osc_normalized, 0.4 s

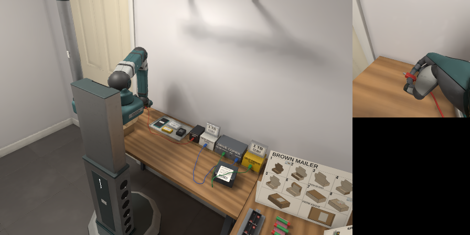R 554 246 55, 9 49 -87, 98 -18 0, 2, tips 18 34 106, 19 57 108, 7 45 64. Base. Camera -679 -796 1005, 72 43 -54, 54 -84 6

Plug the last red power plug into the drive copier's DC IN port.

[-0.074, -0.356, 0.230, -0.004, -0.015, -0.142, 1.00, 0.000, 0.000, 0.000, 0.000, 0.000, 0.000, 0.000, 0.000, 0.000, 0.000, 0.000, 0.000]
